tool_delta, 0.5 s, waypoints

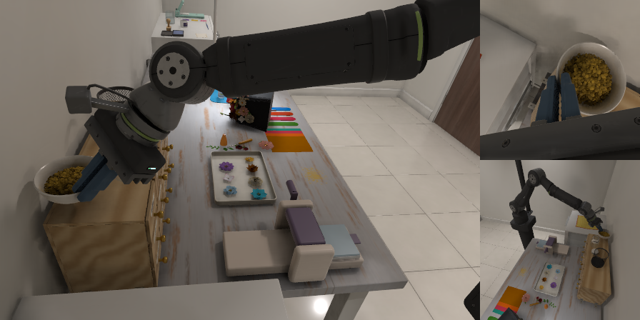R -202 311 347, -63 75 -20, -65 -38 66, 6. Camera 579, 4 57 82, 100 -8 0

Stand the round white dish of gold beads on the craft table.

R503499494504498502494
